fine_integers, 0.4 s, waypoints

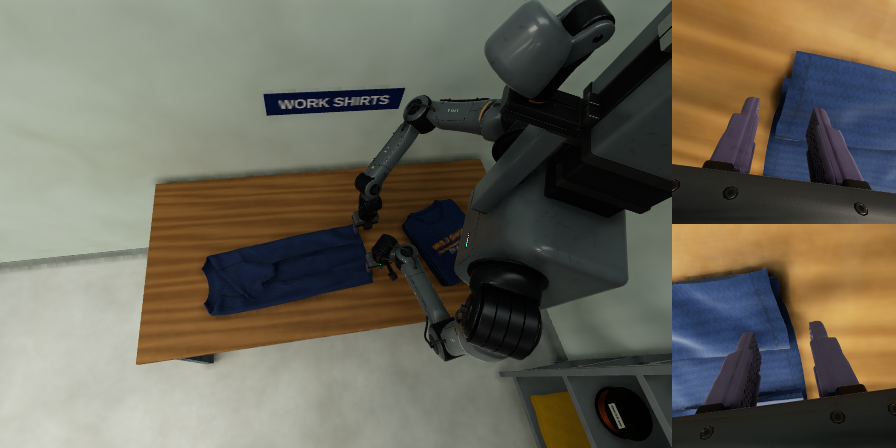R 331 -158 78, 0 1 -100, -81 -58 -1, 44. L 226 -19 77, 0 0 -100, 81 59 0, 42. Base. Camera 310 450 1271, 10 -44 -89, -93 -36 8
33072,-15825,7777,-27888,14298,22,4358,22643,-1908,7691,-14198,-28023,-31,4238,0,0,0

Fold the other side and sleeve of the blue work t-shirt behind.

33189,-15844,6194,-27852,14208,-80,4358,22931,-1859,6135,-14232,-28095,-179,4738,-3,-3,0
